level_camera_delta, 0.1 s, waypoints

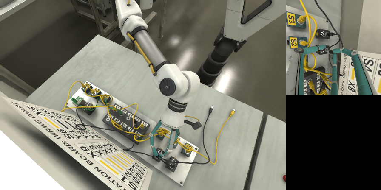R 58 583 42, -22 73 -64, -77 -54 -35, 25, tips 0 -37 200, 5 2 199, -9 11 201. Base. Camera 688, -2 89 46, 100 2 0

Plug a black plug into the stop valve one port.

R504499499501500500485t500500500i494502498m507495497 B500499500
